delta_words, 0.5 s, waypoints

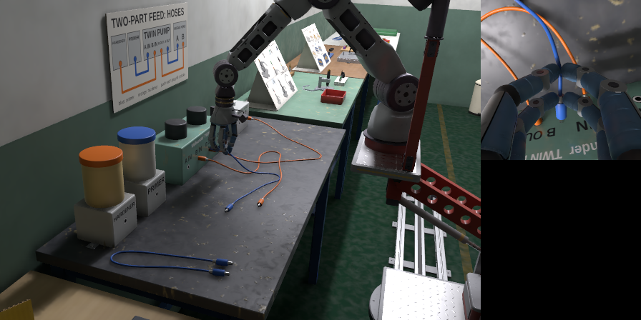R -37 565 1411, 0 100 -1, -57 -1 -82, 0, tips 18 -8 148, 18 8 148, -18 9 146, -18 -10 146. Base. Camera 654, 1 39 92, 100 -4 0

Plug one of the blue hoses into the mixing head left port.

R right 33 down 1 away 87 tipaway 1 cw 3t500508497i500490496m500494498r500506497 B500500500
